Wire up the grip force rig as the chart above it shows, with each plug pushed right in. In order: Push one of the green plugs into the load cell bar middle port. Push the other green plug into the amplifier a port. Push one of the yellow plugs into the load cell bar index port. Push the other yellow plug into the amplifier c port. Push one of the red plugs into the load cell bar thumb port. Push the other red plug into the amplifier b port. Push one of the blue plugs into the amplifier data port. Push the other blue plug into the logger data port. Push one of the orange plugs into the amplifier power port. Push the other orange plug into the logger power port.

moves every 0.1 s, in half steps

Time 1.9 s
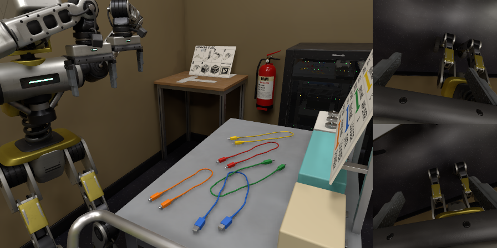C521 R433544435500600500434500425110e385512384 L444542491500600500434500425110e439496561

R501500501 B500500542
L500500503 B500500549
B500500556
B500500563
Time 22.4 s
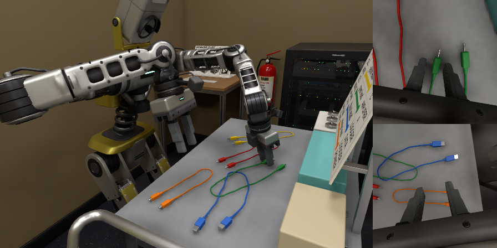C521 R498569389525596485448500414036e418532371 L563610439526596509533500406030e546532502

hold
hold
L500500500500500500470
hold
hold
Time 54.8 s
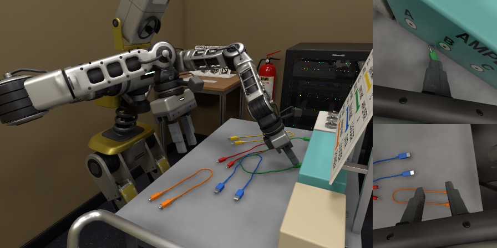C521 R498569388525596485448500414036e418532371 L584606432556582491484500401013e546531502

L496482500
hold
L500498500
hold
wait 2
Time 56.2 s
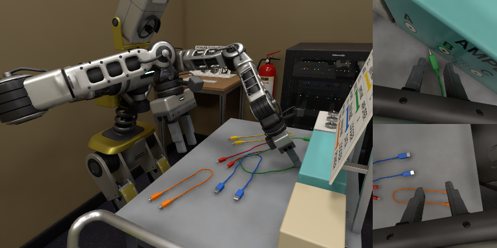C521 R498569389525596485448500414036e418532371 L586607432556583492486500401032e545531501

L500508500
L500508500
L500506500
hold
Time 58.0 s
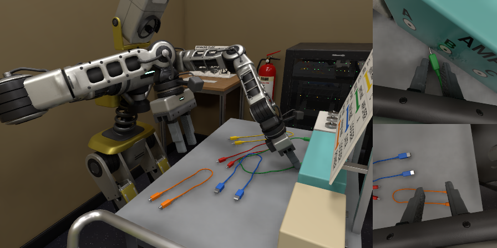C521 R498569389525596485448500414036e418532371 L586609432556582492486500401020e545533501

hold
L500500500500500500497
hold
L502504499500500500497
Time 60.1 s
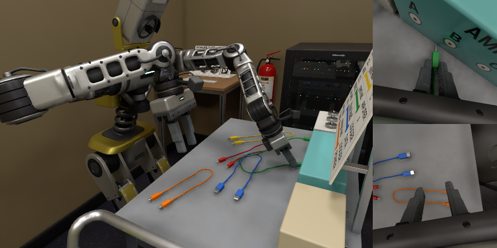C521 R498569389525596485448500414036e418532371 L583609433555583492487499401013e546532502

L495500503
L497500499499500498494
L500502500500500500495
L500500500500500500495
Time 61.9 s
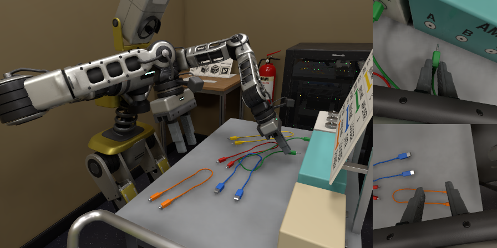C521 R498569389525596485448500414036e418532371 L582602443552583478462500408011e551524517

L514490527500524500500
L516492526500522500500
L519494516500516500500
L522496505500508500500
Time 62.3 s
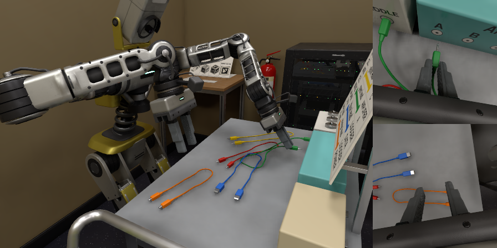C521 R498569389525596485448500414036e418532371 L585600448549582471449500414011e554523528

L519500500
L513502499
hold
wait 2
L502500499
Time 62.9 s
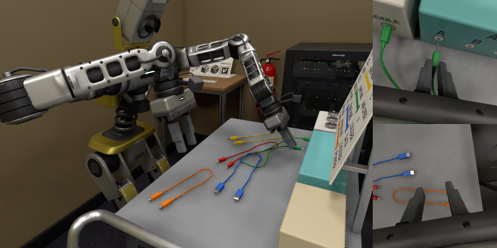C521 R498569389525596485448500414036e418532371 L588600447549582471449500414011e554524528

L503498498
L503498498
L504498500
L504500500
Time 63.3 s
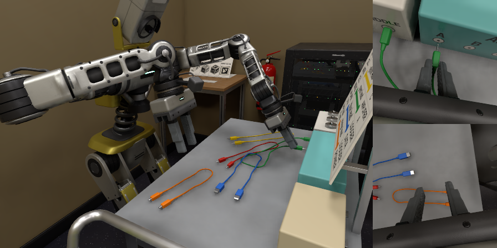C521 R498569389525596485448500414036e418532371 L588600447549582471449500414011e554524528

L504500500
L503500498
hold
hold
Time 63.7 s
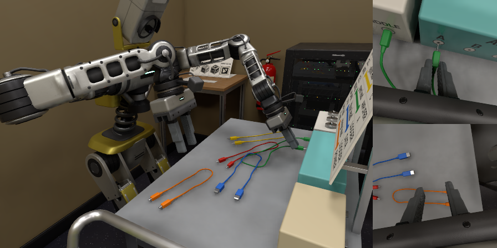C521 R498569389525596485448500414036e418532371 L589600447549582471449500414011e554524527

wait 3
L502500499
L504500500
hold
L502500499
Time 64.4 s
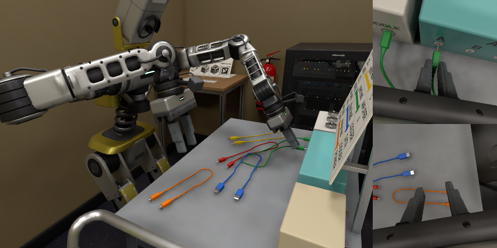C521 R498569389525596485448500414036e418532371 L590600447549582471449500414011e554525527

L502500499
L502500499
L502502499
L503502498
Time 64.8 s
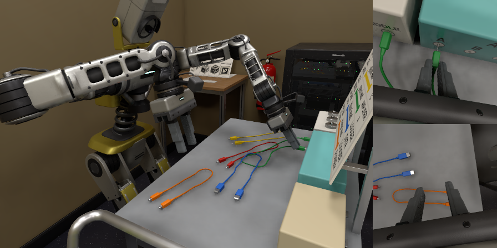C521 R498569389525596485448500414036e418532371 L590600446549583471449500414011e554525527

L503500498
hold
L503500498
hold
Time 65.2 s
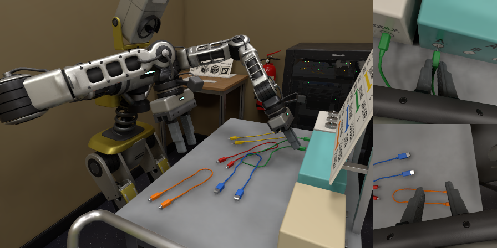C521 R498569389525596485448500414036e418532371 L591600446548583471449500414011e554525527

L504500500
L504500500
L504500500
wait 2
L504500500
L506500499
L508500498
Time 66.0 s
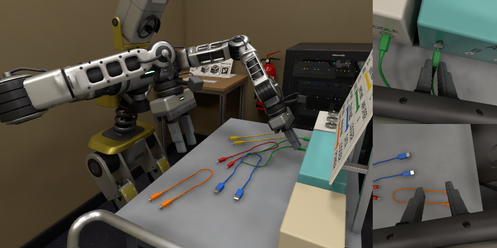C521 R498569389525596485448500414036e418532371 L591600446548583471449500414011e554525527

hold
L505500497
L505500497
hold
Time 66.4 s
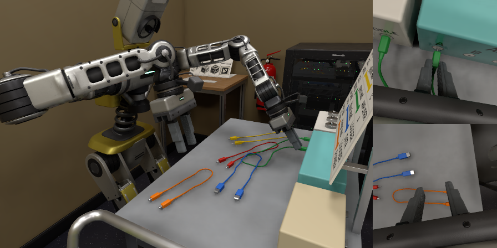C521 R498569389525596485448500414036e418532371 L592600445548583471449500414011e554526526

L508500498
hold
L509498495
hold
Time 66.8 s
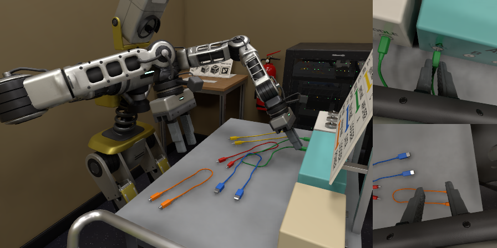C521 R498569389525596485448500414036e418532371 L592600445548583471449500414011e554526526

L510500494
L510500494499502498500
L510500494
L512500493
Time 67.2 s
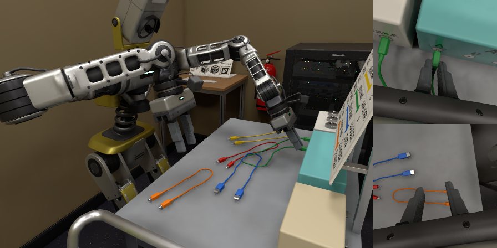C521 R498569389525596485448500414036e418532371 L592600445548583472448500414011e554526526

L512500493
hold
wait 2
L505500497
L503500498
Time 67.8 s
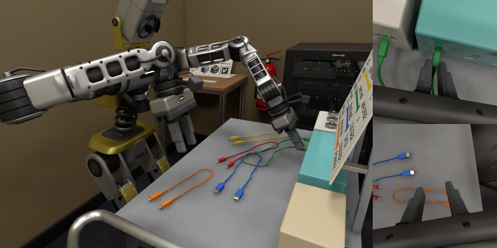C521 R498569389525596485448500414036e418532371 L593600445548583471448500414011e554526525

L502500499499500498500
L500500500
hold
L498498501
hold
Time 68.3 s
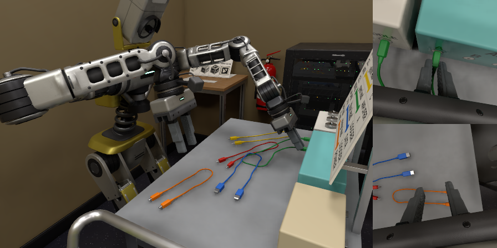C521 R498569388525596485448500414036e418532371 L593600445548583471448500414011e554526526

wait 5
L497500502
Le498492497
hold
hold
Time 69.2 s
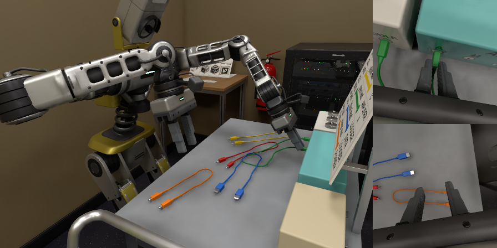C521 R498569389525596485448500414036e418532371 L593600445549582471448500414011e554525525

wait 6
L498500501
L498500501500500500515
hold
hold
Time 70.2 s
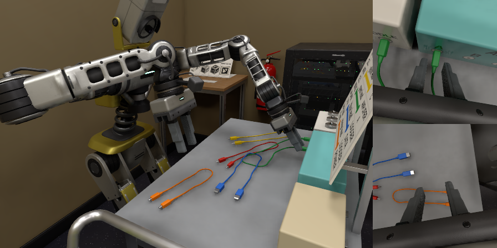C521 R498569389525596485448500414036e418532371 L593600445549582471448500414026e554525525

hold
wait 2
L499490503
L494478506500500500505
L488464507
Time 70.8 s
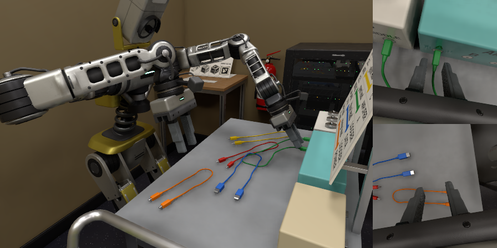C521 R498569389525596485448500414036e418532371 L592597446549582471448500414031e554524527

L485456507501502502500
L480458510503512501497
L477470512504524500500
L477486512504530500500
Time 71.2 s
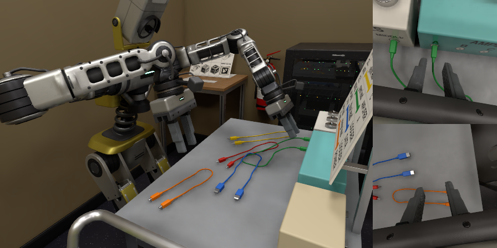C521 R498569389525596485448500414036e418532371 L587589448545583467438502421028e553519532

L477498512504532500500e500492531
L479504512506534499500
L479502512506534499500
L479502512504534500500
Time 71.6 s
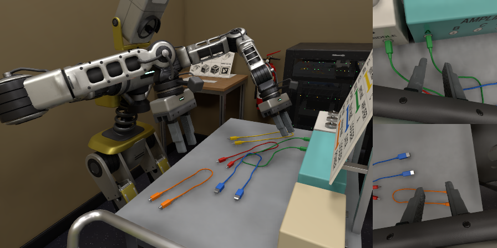C521 R498569389525596485448500414036e418532371 L583590451536584460420506440028e554518539

L478502513504534500500
L478504513507532500500
L477504512507532500500
L478504511504534500500
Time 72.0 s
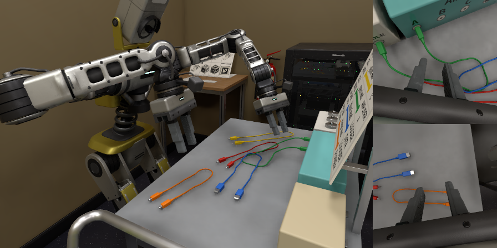C521 R498569389525596485448500414036e418532371 L578590453526586456408508462028e554520545

L478502511504534500500e500502519
L478502513506534499500
L478502513506534499500
L477504516506534499500
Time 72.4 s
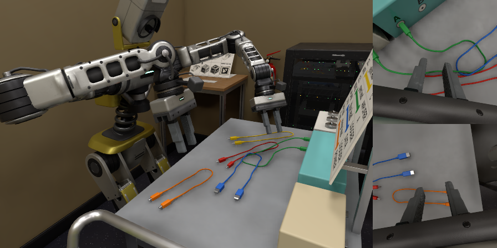C521 R498569389525596485448500414036e418532371 L573591456515588454401510487028e554521549

L477504516504532500500
L479504515505532501500
L478504513507534500500
L478502513506534499500
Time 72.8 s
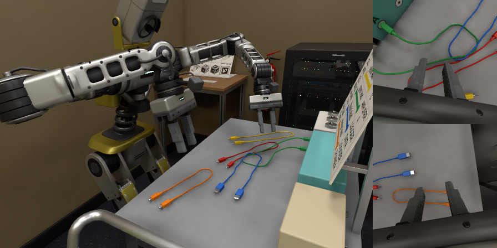C521 R498569389525596485448500414036e418532371 L568591459504590456401510512028e554523552

L478502513506534499500
L479502515504534500500e499502505
L478502518504534500500
L478502518506532499500
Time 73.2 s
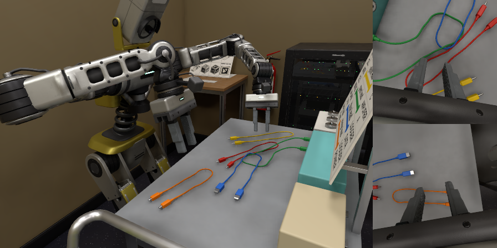C521 R498569389525596485448500414036e418532371 L563592463494591460408510537028e554525554

L477502516506532499500
L477502516507534500500
L477502516505534501500
L479504515504534500500
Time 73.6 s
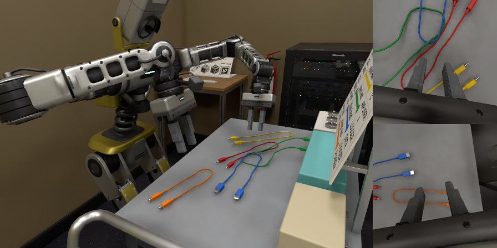C521 R498569389525596485448500414036e418532371 L558592467484593466420508560028e554526554

L480504517506534499500
L480502517506532499500
L480502517506532499500e501496495
L478502518504534500500
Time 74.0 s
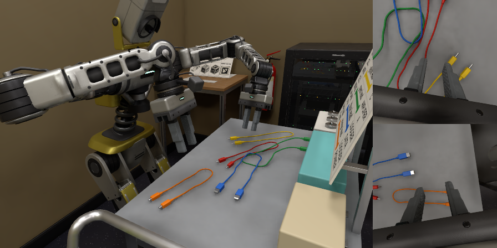C521 R498569389525596485448500414036e418532371 L554593470478594475438506578028e554527554

L478504518504534500500
L480504517507532500500
L480502517507532500500
L480504517506534499500
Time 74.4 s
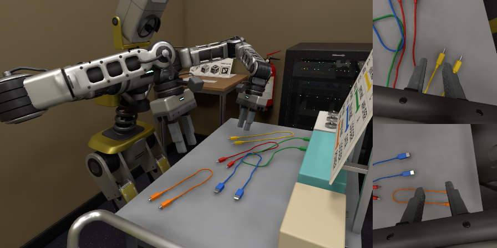C521 R498569389525596485448500414036e418531371 L549594474473595486459502591028e555527552

L481510519504532500500e499498491
L487530513504524500500
L492548507502514499500
L495554503500506500500
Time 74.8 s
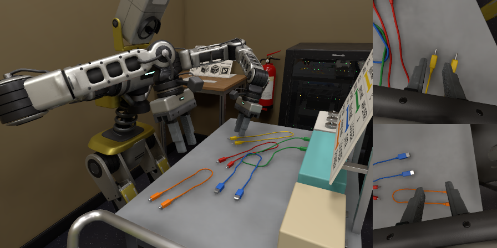C521 R498569388525596485448500414036e418532371 L546601476472596492474500597028e555529550

L498548501500502500500
L499534498
L501522497
hold
